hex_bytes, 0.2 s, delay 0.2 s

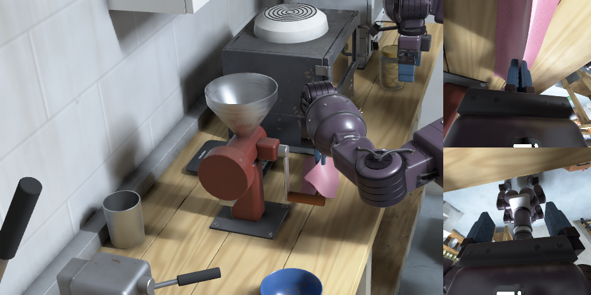R 427 801 1733, 0 100 0, 37 0 93, 94. L 175 958 1577, 0 100 -1, 100 0 -9, 3. Camera 1021, -4 50 87, 100 8 0

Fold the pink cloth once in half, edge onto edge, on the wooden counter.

8008008008008008000008067EF7DF800800800F27
